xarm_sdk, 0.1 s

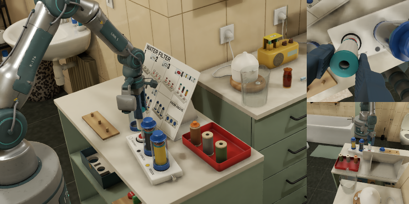R 457 307 938, 0 0 -100, -39 -92 0, 40. Base. Camera 394 -1164 1838, 7 86 -50, 99 -14 -10
arm.set_servo_cartesian([456.8, 307.3, 938.0, -180.0, 0.1, -23.2])
arm.set_gripper_position(377)
base.move(0.0, 0.0, 0.0)

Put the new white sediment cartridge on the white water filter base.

arm.set_servo_cartesian([456.0, 306.8, 929.6, -179.9, 0.1, -23.2])
arm.set_gripper_position(1)
